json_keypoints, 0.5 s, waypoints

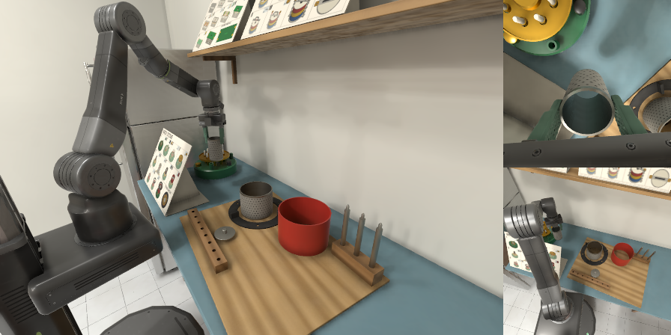R 564 118 236, 0 0 -100, 49 -87 0, 62. Base. Camera -14 -732 520, 63 67 -39, 72 -70 -4
{"arm": {"points": [563.9, 118.3, 356.3, 543.3, 153.7, 236.3, 583.8, 82.0, 236.4]}, "base": [0.0, 0.0, 0.000]}

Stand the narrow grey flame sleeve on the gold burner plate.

{"arm": {"points": [659.7, 276.5, 355.2, 640.5, 310.6, 235.3, 678.8, 242.8, 235.1]}}
